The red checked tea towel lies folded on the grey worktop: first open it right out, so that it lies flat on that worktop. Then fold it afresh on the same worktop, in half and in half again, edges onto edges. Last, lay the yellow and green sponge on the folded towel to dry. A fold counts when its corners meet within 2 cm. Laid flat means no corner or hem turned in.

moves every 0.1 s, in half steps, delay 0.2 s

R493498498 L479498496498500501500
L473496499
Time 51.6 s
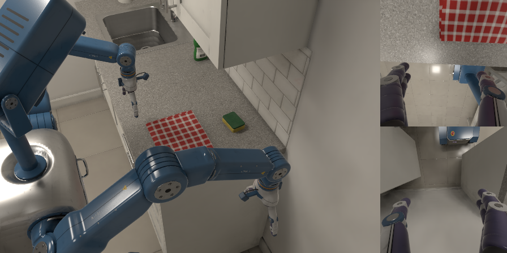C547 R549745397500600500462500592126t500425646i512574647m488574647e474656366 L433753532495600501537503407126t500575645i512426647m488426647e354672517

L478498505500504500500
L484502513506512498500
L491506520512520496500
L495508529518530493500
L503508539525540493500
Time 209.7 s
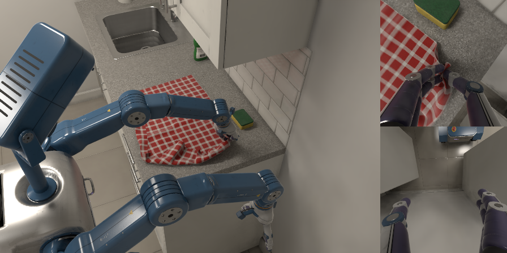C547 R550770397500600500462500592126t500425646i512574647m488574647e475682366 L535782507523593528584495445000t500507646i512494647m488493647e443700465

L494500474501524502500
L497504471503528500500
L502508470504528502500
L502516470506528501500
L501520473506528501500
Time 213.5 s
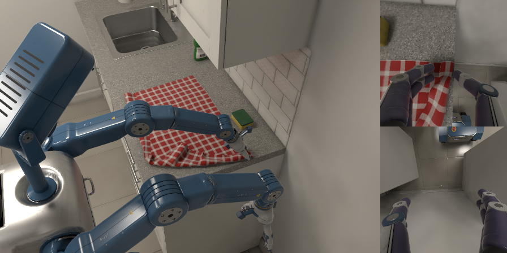C547 R550770397500600500462500592126t500425646i512574647m488574647e475682366 L551789491545587519540500408035t500527645i512474646m488474646e447708460

L489522445492506499500
L489518445492504499500
L489516448492504499500
L485514453492504499500
L480506462493506501500
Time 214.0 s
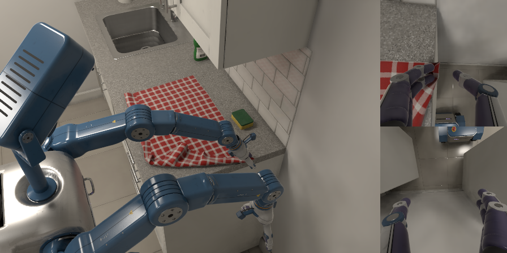C547 R550770397500600500462500592126t500425646i512574647m488574647e475682366 L555790480550586512536493407035t500527645i512474646m488475646e448708456

L476494470493506503500
L472476479493504503500
L469470481492502506500
L469472484495502507500
L470486488496502508500
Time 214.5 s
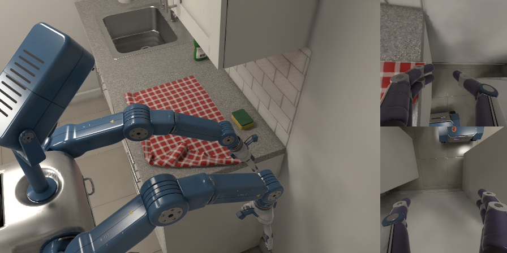C547 R550770397499600500462500592126t500425646i512574647m488574647e475682366 L556782474552585506533487406035t500527645i512474646m488475646e447703453

L474502493
L478508495
hold
hold
L464504503499504506500t500510500i500490500m500490500
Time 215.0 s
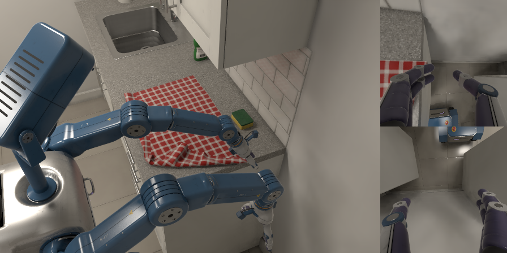C547 R550770397499600500462500592126t500425646i512574647m488574647e475682366 L555779473550586505532487406035t500527645i512474646m488475646e446701453

L449496513500508510500t500522500i500478500m500478500
L432482524498510514500t500529500i500469500m500468500
L414480531499514518500t500524500
L405482535498514520500
L402486535498514520500t500507500
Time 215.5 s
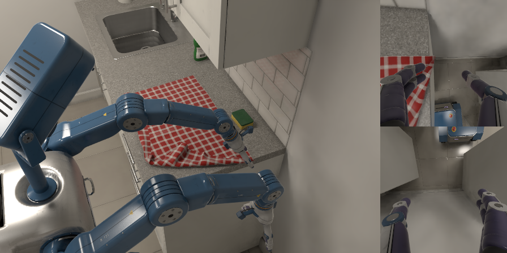C547 R550770397499600500462500592126t500425646i512574647m488574647e475682366 L545775478544590503527490404088t500553646i512447647m488447647e441691455

L406490537498514520500
L411490539499514518500t500501500
L412494540499512518500
L410496542499512518500
L409498543502512519500
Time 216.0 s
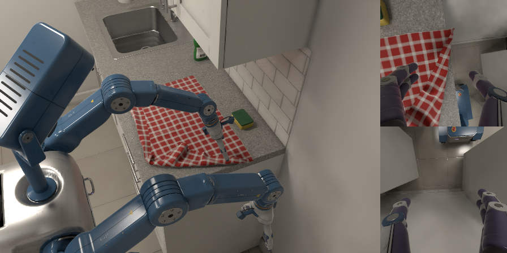C547 R550770397499600500462500592126t500425646i512574647m488574647e475682366 L522773488530595497517492402100t500559646i512442647m488442647e432679462

L410500544504512517500
L411502543504512517500
L411504543504512517500
L411506543504510517500
L411508543504510517500
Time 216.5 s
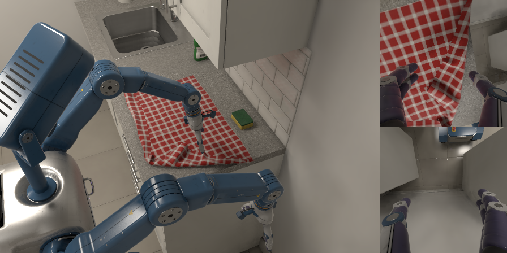C547 R550770397499600500462500592126t500425646i512574647m488574647e475682366 L500773499516599496507495400100t500559646i512442647m488442647e422673472

L425506537504508515500
L443504528504506512500
L469502515
L485500504
hold
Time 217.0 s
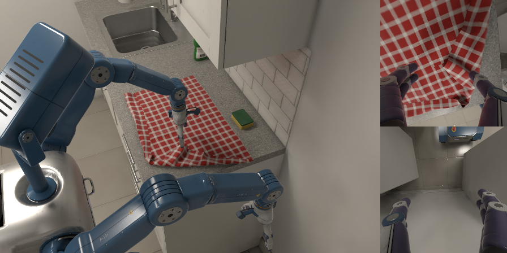C547 R550770397500600500462500592126t500425646i512574647m488574647e475682366 L484775507505600498501498400100t500559646i512442647m488442647e415671479

hold
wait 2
L496498501
L496496501
hold
hold
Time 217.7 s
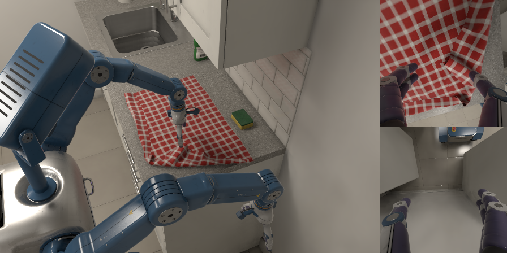C547 R550770397500600500462500592126t500425646i512574647m488574647e475682366 L484775507505600498501498400100t500559646i512442647m488442647e415671479

hold
L491498502503508500500t500488500i500512500m500512500
L487500503504516502500
L481502505505524503500i500512500m500512500
L478504505507532505500t500495500i500512500m500512500
L477506506508536504500t500497500i500512500m500512500
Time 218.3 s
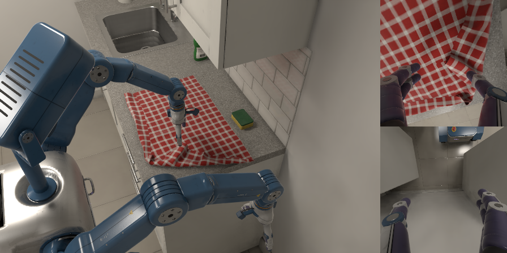C547 R550770397500600500462500592126t500425646i512574647m488574647e475682366 L483775508504600499494500400081t500549646i512452647m488451647e414670480

L477506503505536503500t500496500i500512500m500512500
L481508502505536503500t500493500i500512500m500512500
L483512501504536505500t500492500i500505500m500505500
L484514500504536505500t500489500i500505500m500505500
L483516498504536505500t500488500i500503500m500504500
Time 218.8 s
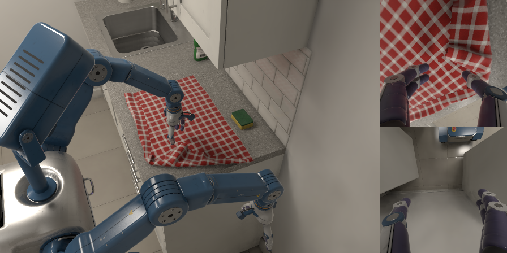C547 R550770397500600500462500592126t500425646i512574647m488574647e475682366 L479778509501600504463504407058t500542646i512468647m488467647e413670480

L483518498503536503500t500498499i500504499
L485522497501536502500t500494499i500508499m500508499
L486530496501538502500i500502499m500502499
L489538493501536502500t500490498i500505499m500505499
L491538492500528503500t500499501i500497501m500497501
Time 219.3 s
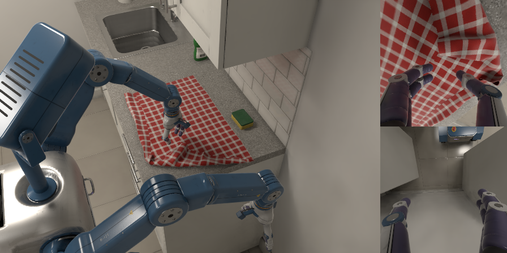C547 R550770397500600500462500592126t500425646i512574647m488574647e475682366 L476783509500600506435504424041t500532645i512474646m488474646e415671481

L495532494501520502500t500501501i500497501m500497501
L495522497500510500500
L494510499500504500500
L494502499
L494502499
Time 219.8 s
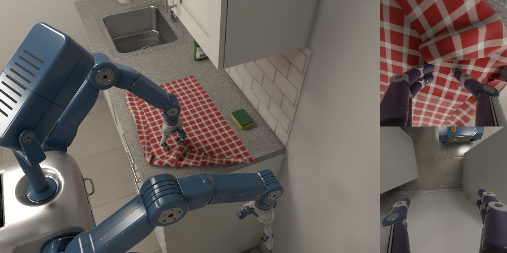C547 R550770397499600500462500592126t500425646i512574647m488574647e475682366 L476791507500600506421503439039t500529646i512473647m488472647e418674481

Lt500501500
hold
Lt500502500
hold
hold
Lt500502501
Li500499500
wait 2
Lt500496500i500510500m500505500
hold
Lt500496500i500505500m500505500
Lt500496500i500505500m500505500
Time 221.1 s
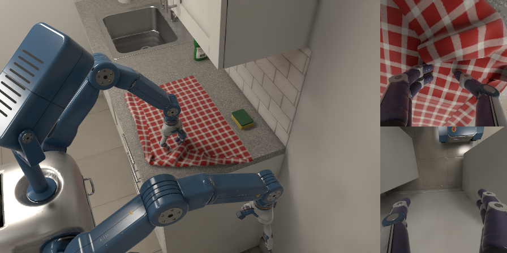C547 R550770397500600500462500592126t500425646i512574647m488574647e475682366 L475791507499600505421503439036t500527645i512475647m488474647e418674481

Lt500496500m500505500
Lt500496500
Lt500496500m500503500
Li500503499m500502499
Lt500494498i500506498m500505498
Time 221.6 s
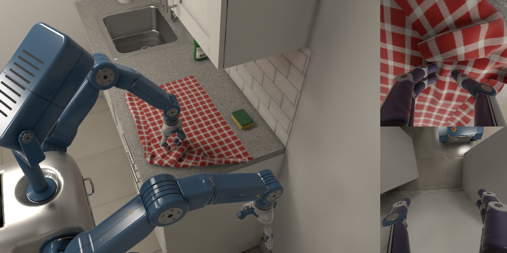C547 R550770397500600500462500592126t500425646i512574647m488574647e475682366 L475791507500600505421503439024t500522645i512481647m488481647e418674481

Lt500490496i500510497m500509497
Lt500491497i500508498m500507498
Lt500495499
Lt500498500i500502500m500502500
Lt500501501i500501501m500500501
